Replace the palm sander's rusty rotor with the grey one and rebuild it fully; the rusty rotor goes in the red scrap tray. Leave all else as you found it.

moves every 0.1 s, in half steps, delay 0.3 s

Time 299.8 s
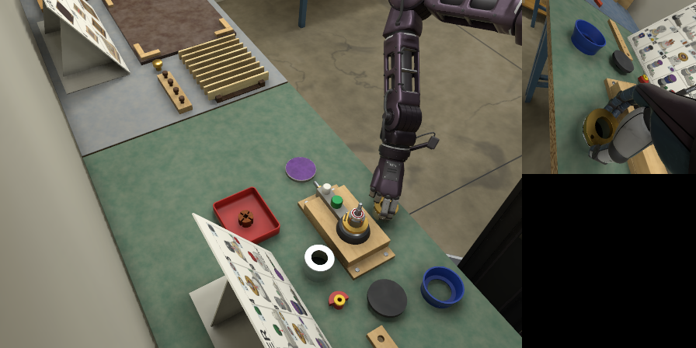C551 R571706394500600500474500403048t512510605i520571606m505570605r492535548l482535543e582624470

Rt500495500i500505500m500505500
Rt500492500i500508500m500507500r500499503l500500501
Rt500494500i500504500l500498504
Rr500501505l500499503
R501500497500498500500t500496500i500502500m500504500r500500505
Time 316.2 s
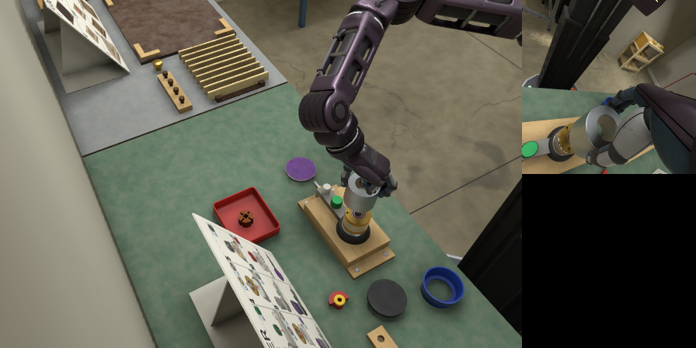C551 R549666377499600500597501475056t512504605i520572606m505572605r491535547l482535543e560599430

hold
hold
hold
R504522499
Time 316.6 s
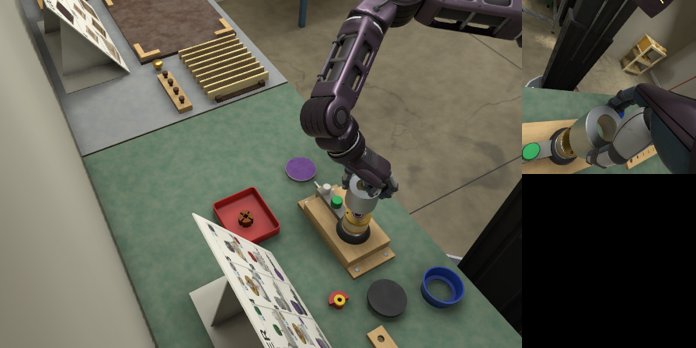C551 R550668377499600500597501477056t512504605i520572606m505572605r491535547l482535543e560600430

R506544498
R506554500499502498500
R506546498e497522490
R504536499
R504530499
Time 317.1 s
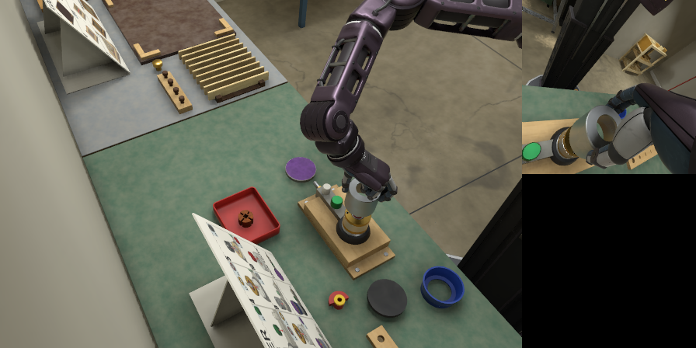C551 R550673377499600500597501477056t512504605i520572606m505572605r491535547l482535543e560604429

R504530501
R504532499
R502534499
R502536499
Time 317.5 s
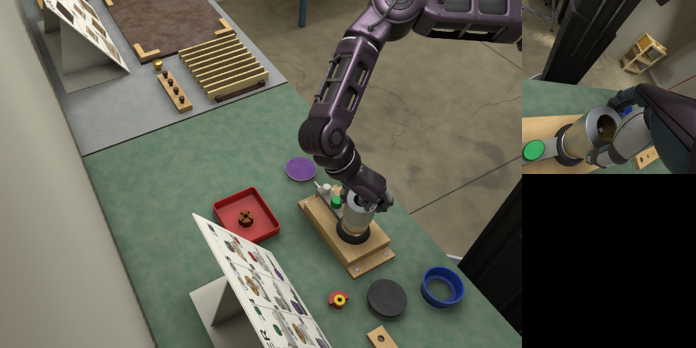C551 R551681377500600500597500476056t512504605i520572606m505572605r491535547l482535543e559607428

R504530499
R504518499
R504508499
hold
